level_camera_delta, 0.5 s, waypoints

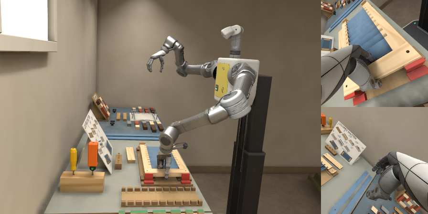R -26 109 2001, 0 100 0, -94 0 -34, 62, tips 12 12 134, 25 90 136, 6 89 136, -11 90 131. L 63 598 1320, 3 98 -20, 20 -20 -96, 40, tips 14 -21 134, 26 -76 135, 7 -77 135, -11 -45 65. Base. Camera 1475, 1 18 98, 100 -6 0

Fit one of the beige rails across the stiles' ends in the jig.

R500500501500500500501t500500500i500500500r500500500 L500474500504500501519t499507500i500489500m500484500r500501507 B500500500
